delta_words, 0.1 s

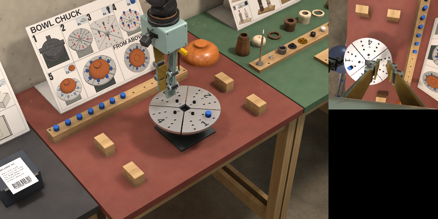R -20 1047 1317, 1 100 -1, -61 1 80, 29. Camera 1192, -2 65 76, 100 3 0

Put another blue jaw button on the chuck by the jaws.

R left 51 down 10 away 36 tipaway 1 tipleft 1
